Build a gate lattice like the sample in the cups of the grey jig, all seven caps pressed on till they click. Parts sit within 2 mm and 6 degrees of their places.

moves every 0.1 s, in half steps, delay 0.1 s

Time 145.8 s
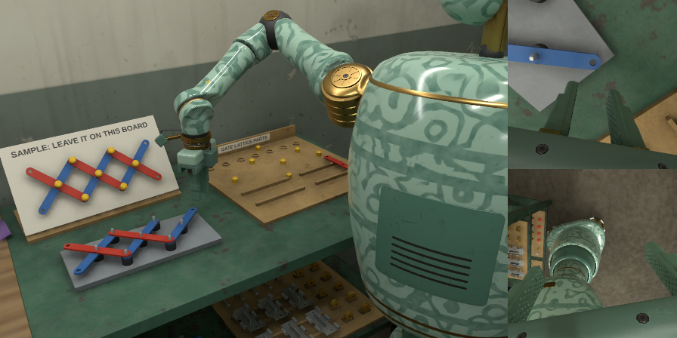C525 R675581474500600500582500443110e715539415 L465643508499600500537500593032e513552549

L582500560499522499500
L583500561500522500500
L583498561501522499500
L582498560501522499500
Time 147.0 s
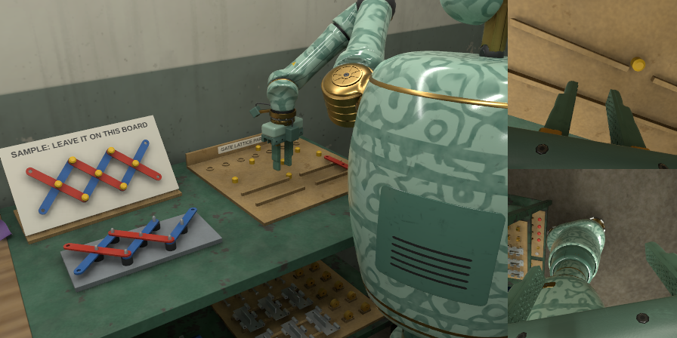C525 R675581474500600500582500443110e715539415 L519643548500600500576500565032e576540544

L581498561500514497500
L581500561500512497500
L581500561500510500500e543502473
L583500561
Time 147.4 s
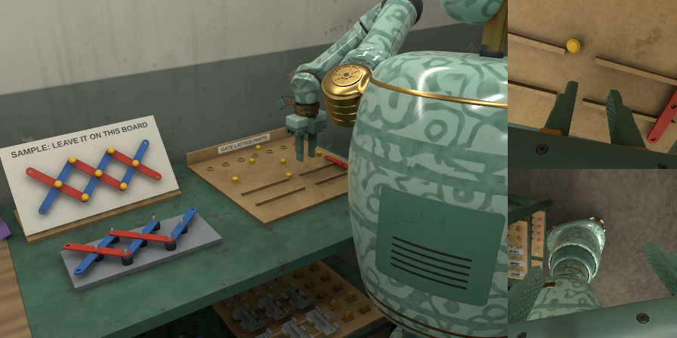C525 R675581474500600500582500443110e715539415 L536643561500600500581500558032e587541538

L583500561501504499500
L581506558
L577514554
L552532537
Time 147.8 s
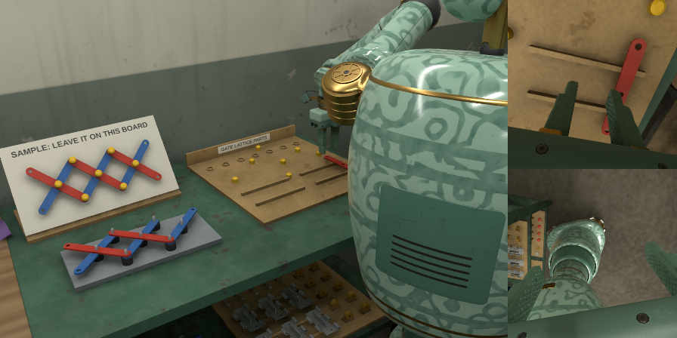C525 R675581474500600500582500443110e715539415 L551643573500600500583500556032e593543535

L526548519
L507548507
L500536503
L499524499
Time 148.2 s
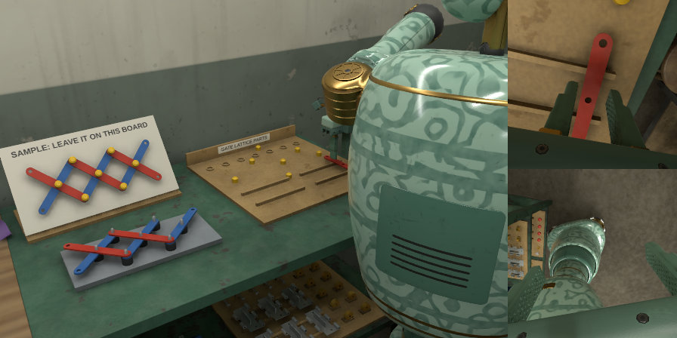C525 R675581475500600500582500443110e715539415 L558653578500600500583500556032e595551537

L499518499
L500512500
hold
hold
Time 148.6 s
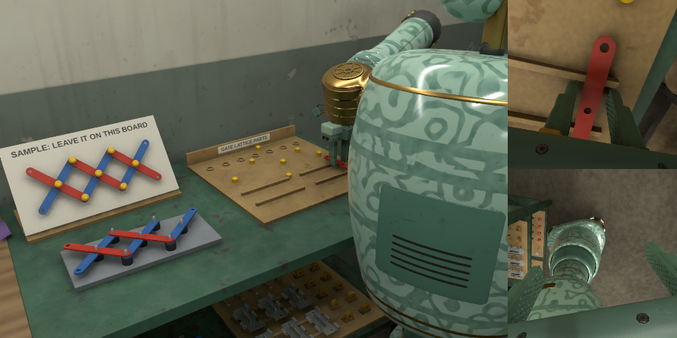C525 R675581474500600500582500443110e715539415 L558656578500600500583500556032e595553538

L499498499
L499498499500500500495
hold
hold
L500498500500500500495
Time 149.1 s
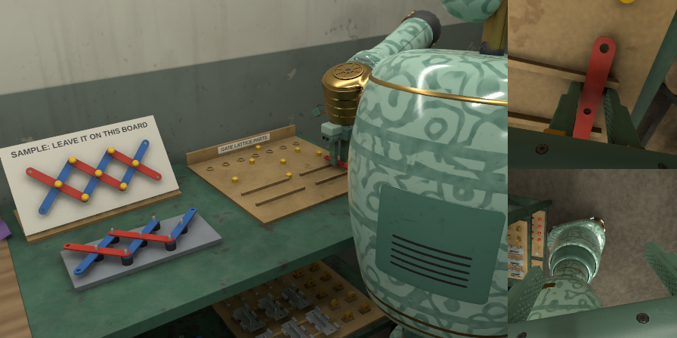C525 R675581474500600500582500443110e715539415 L558656578500600500583500556027e595553538

hold
L500500500500500500495
L499500499
L499500499500500500495
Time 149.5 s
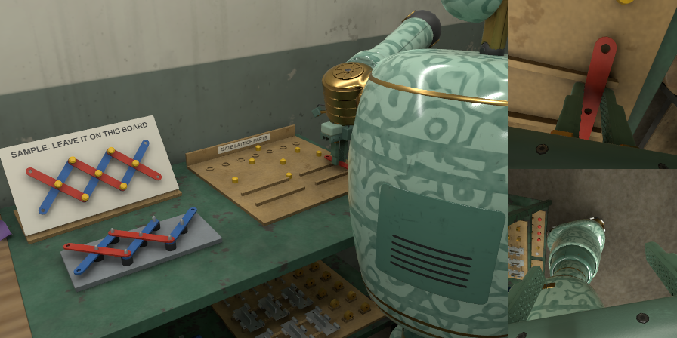C525 R675581474500600500582500443110e715539415 L558656578500600500583500556019e595553538

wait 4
L499488499
Re500502500 L499476499e497478494
L499454499
L493440493
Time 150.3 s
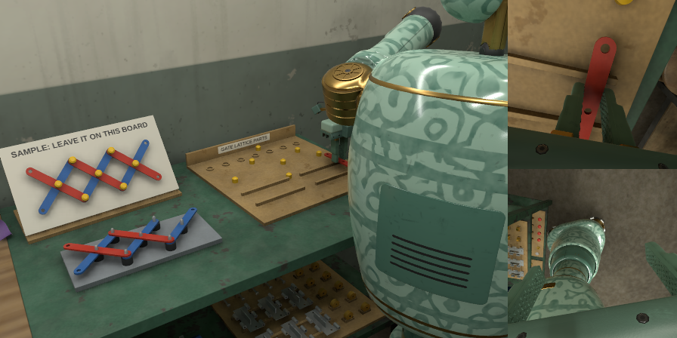C525 R675581475500600500582500443110e715539415 L558653578500600500583500556019e595551537

L468440475
L443452455500498500500
L424470440500494500500
L417488436500492500500e464474515
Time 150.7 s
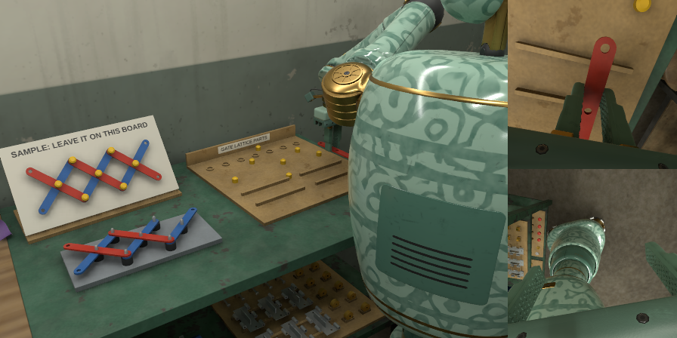C525 R675581474500600500582500443110e715539415 L551642572501600501582499557019e593543534

L414498436499488501500
L412500434499484501500
L414498433499482501500
L415498434500480500500
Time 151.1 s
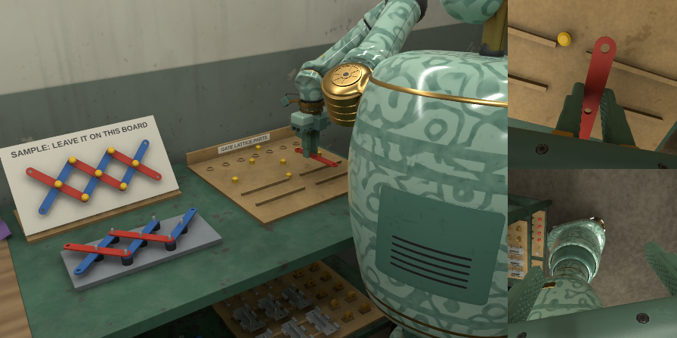C525 R675581474500600500582500443110e715539415 L531641556500600501576499565019e582538540

L414500436500478500500
L412500434499476501500
L414500433499476501500
L417498433499476501500e414502529
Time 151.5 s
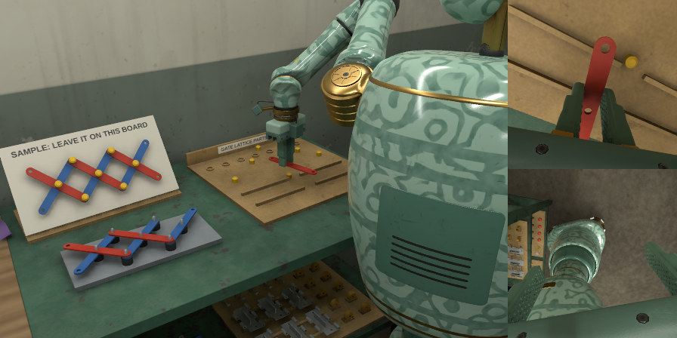C525 R675581474500600500582500443110e715539415 L515641545500600501566499575019e571538545

L415498434500474500500
L414498433500474500500
L414500433499474501500
L415500434499476501500
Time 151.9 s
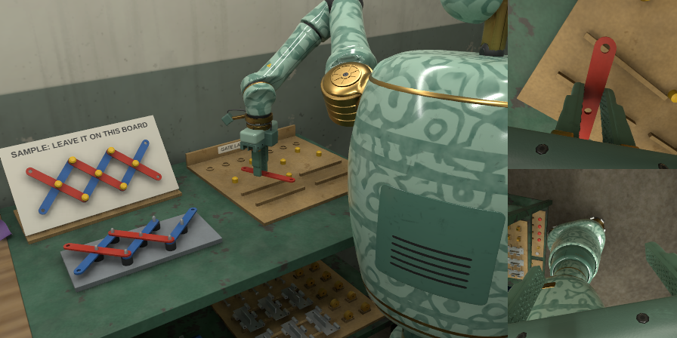C525 R675581474500600500582500443110e715539415 L498641531501600501551499586019e552539551

L415498434499476501500
L415498434500478500500
L414498433500480500500
L415500432499482501500
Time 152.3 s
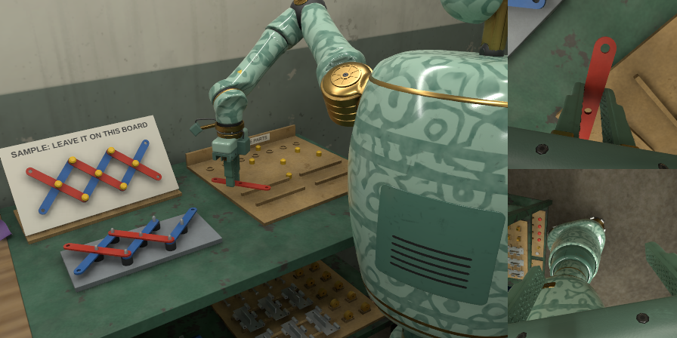C525 R675581474500600500582500443110e715539415 L478641515501600501534499594019e525545551

L417500433499486501500
L418500434500488503500
L415498434501492501500
L417500436500494500500
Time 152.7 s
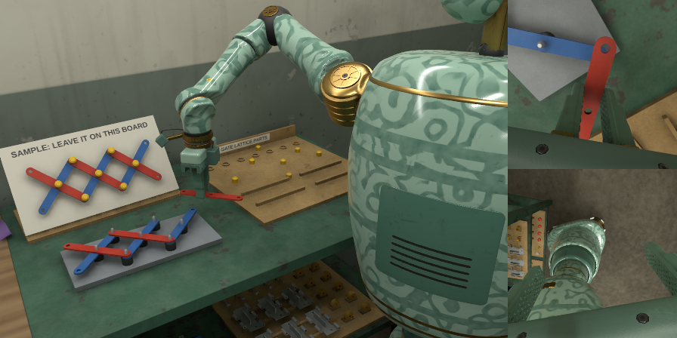C525 R675581474500600500582500443110e715539415 L463641503500600501526499596019e511550547

L426506443
L442516456
L467524474500500503500
L486528491
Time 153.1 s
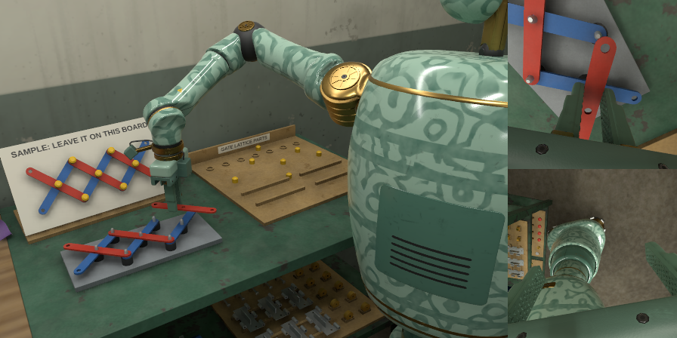C525 R675581474500600500582500443110e715539415 L449643492501600500525499597019e496557539

L497524500
L500516500
hold
hold
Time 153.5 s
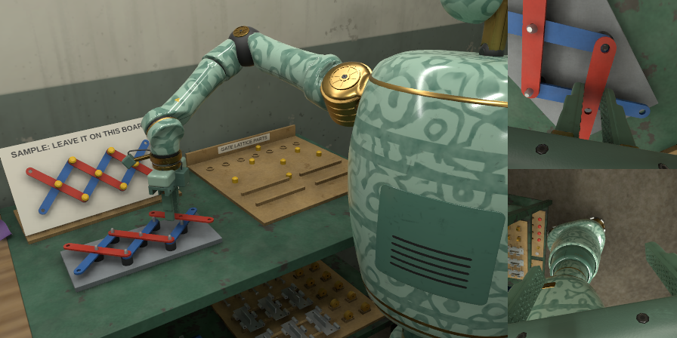C525 R675581474500600500582500443110e715539415 L448648491500600500524500597019e493560537

hold
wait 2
L501502501
L503504500
L503506500
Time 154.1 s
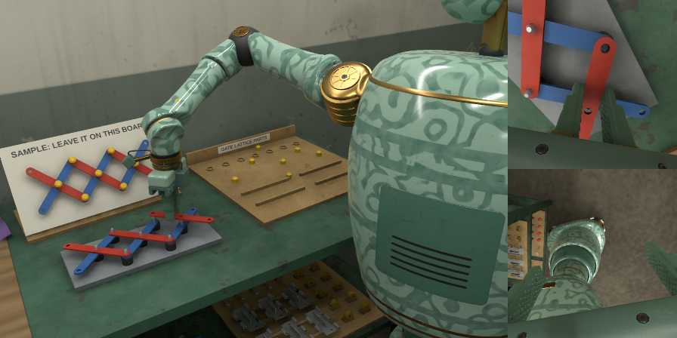C525 R675581474500600500582500443110e715539415 L448648492500600501524500597019e493560538

L500506500
L500506500
L500506500
L501506499
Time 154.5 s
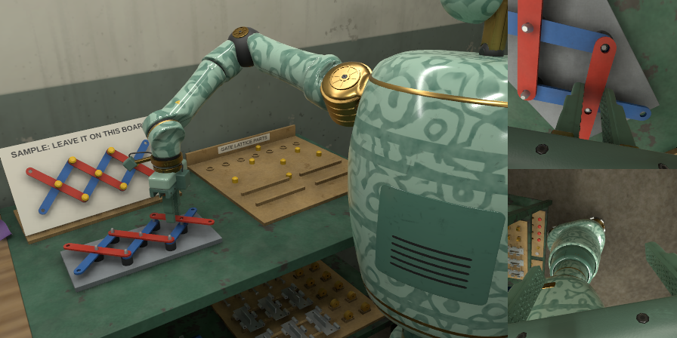C525 R675581474500600500582500443110e715539415 L448649492500600500525500597019e493560537

L500506500
L500506500
L500508500
L501508499
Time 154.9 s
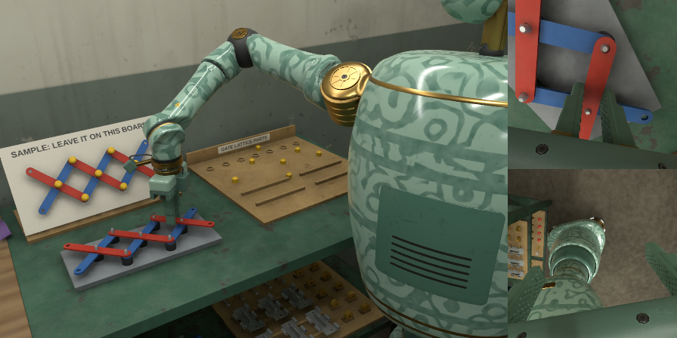C525 R675581474500600500582500443110e715539415 L448651492500600500524500597019e492560537

L500506500
L500504500
hold
hold
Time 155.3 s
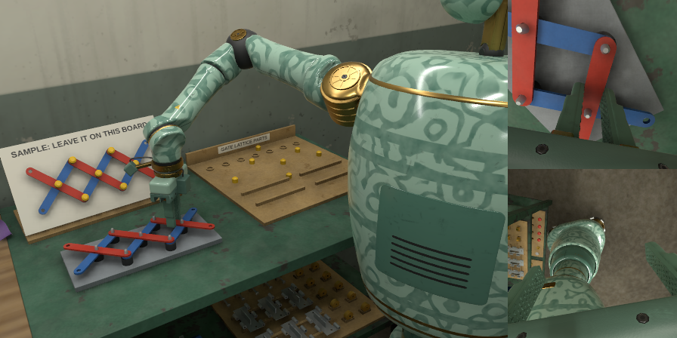C525 R675581474500600500582500443110e715539415 L448652492500600500524500597019e492561537

L500502500500500500514
L500502500500500500509
hold
hold
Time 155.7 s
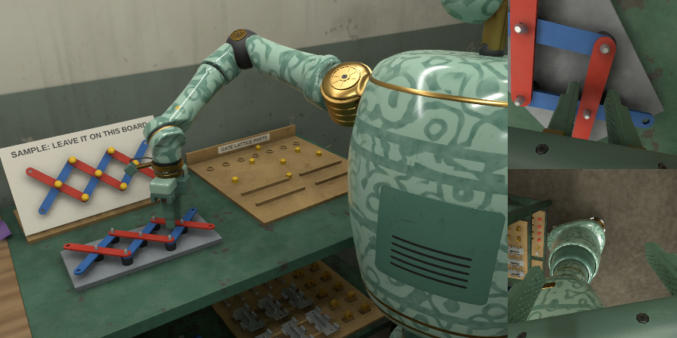C525 R675581474500600500582500443110e715539415 L448653492500600500524500597028e492561537

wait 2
L500488500
L501476501
L504460507
L511450517
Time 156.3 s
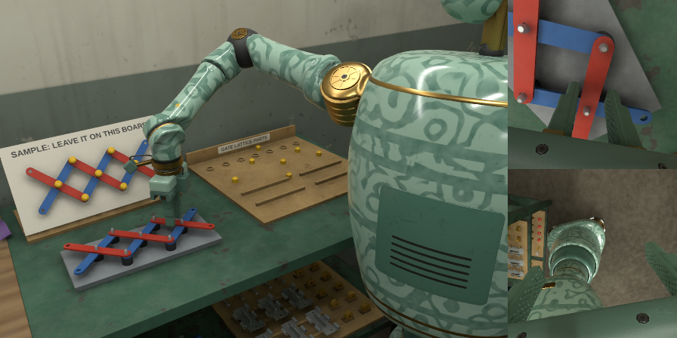C525 R675581474500600500582500443110e715539415 L448650492500600500525500597028e492560537

L524458546500506500500
L538472572500514500500
L546488586500522500500
L549496592501530499500
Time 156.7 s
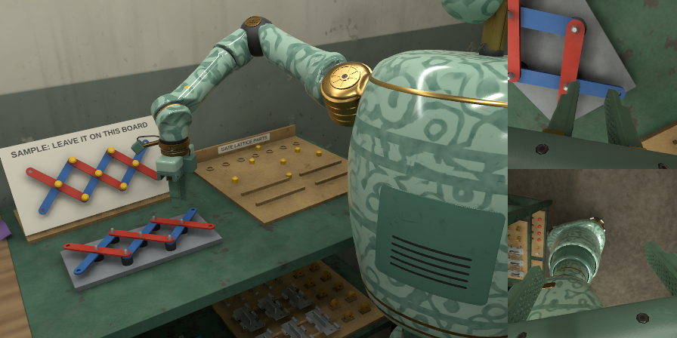C525 R675581474500600500582500443110e715539415 L453642501500600500529500596028e502554543

L548500587500534497500
L543500583499536499500
L539500576500536500500
L539500576501536499500
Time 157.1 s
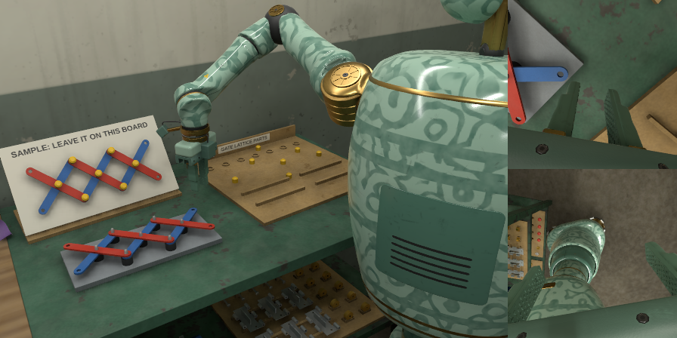C525 R675581474500600500582500443110e715539415 L463642519500600500550500587028e516549550

L542500576501536499500
L542498579500536500500
L545498587500536500500
L546500592501532499500
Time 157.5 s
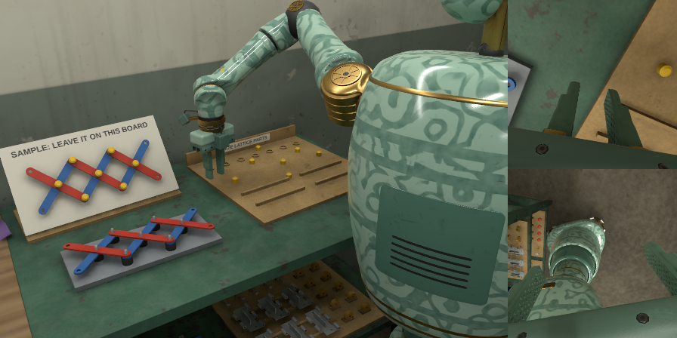C525 R675581474500600500582500443110e715539415 L471642535500600500571500570028e529547553

L545510587501524499500
L541524577500518500500
L527544549500510500500e513520507
L511556520
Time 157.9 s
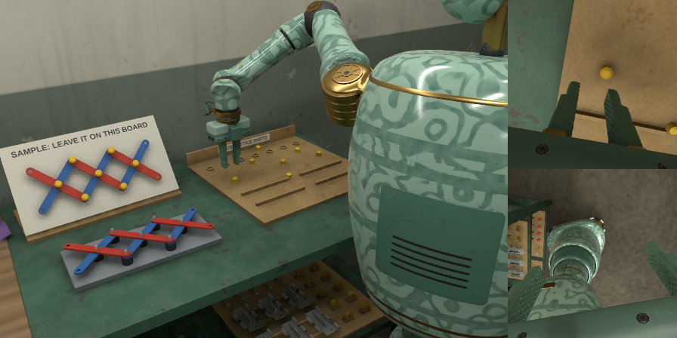C525 R675581474500600500582500443110e715539415 L480644553500600500583500556028e540549555

L500550503
L499538499
L500526497
L500520497
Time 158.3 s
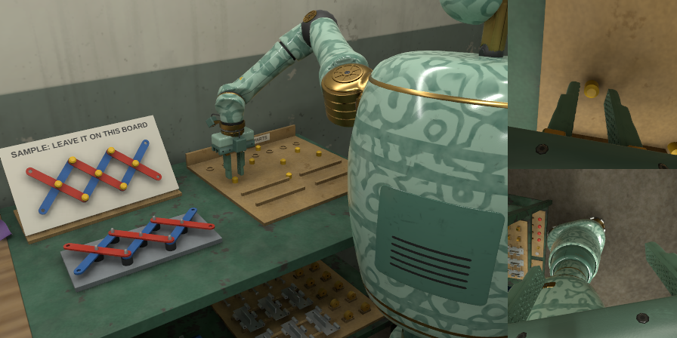C525 R675581474500600500582500443110e715539415 L482654556501600500584500555028e538554556

L499510499
hold
hold
hold
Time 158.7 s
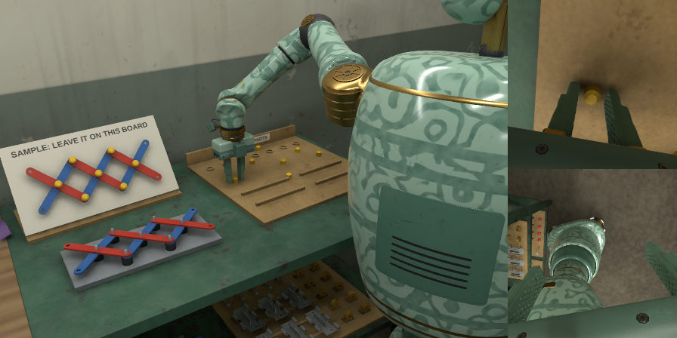C525 R675581474500600500582500443110e715539415 L482657556500600500584500555028e537556557

L500500500500500500472
hold
hold
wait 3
L500488500
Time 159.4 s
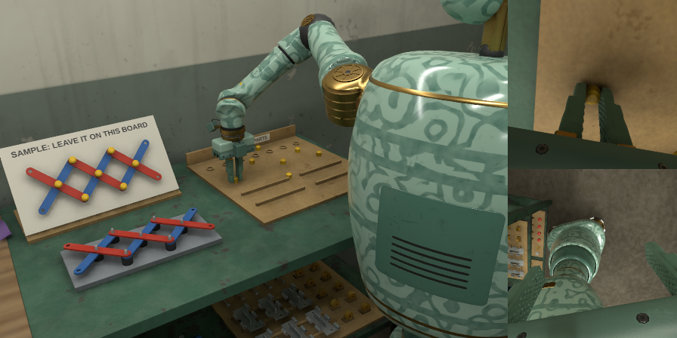C525 R675581474500600500582500443110e715539415 L482657556500600500584500555015e537556557

L500476500
L500458500
L496444493
L482438473
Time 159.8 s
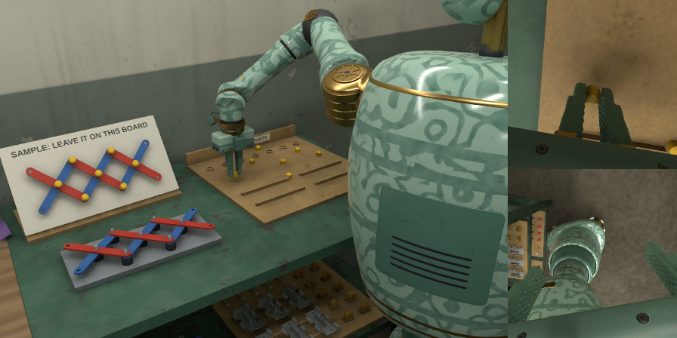C525 R675581474500600500582500443110e715539415 L482651556500600500584500555015e539553556

L466444447
L452464424
L447484415
L444496412500500500500
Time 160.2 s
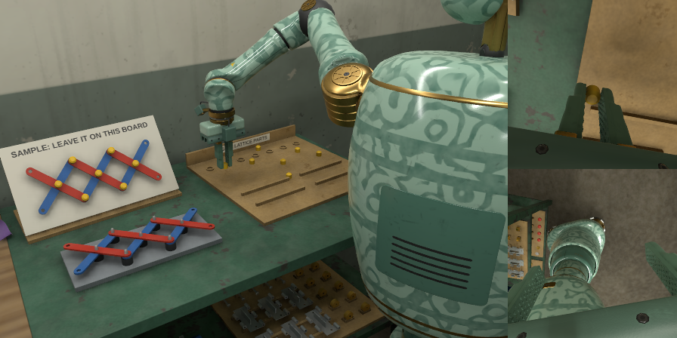C525 R675581474500600500582500443110e715539415 L474641544501600500584499555015e536547554

L444498410
L443498411
L441500410
L440500411
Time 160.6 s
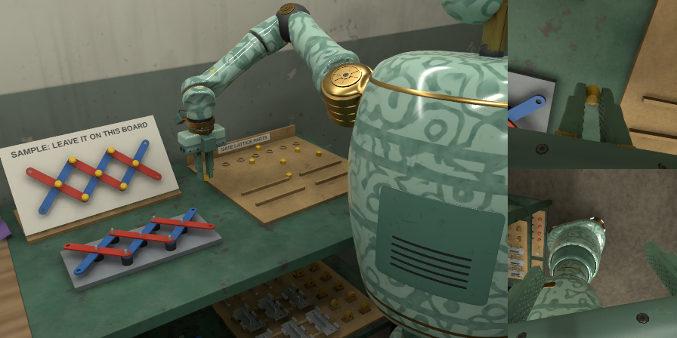C525 R675581474500600500582500443110e715539415 L463641525501600501584499555015e521549551

L441500410
L443500411
L443500411
L441500412
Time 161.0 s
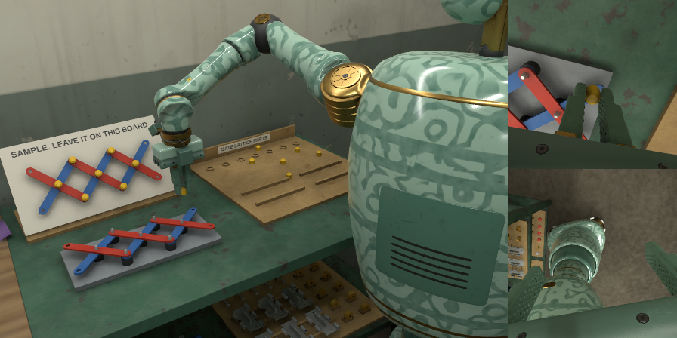C525 R675581474500600500582500443110e715539415 L451641507501600500584499555015e505554545

L440500411
L441500410
L445500414
L454506425
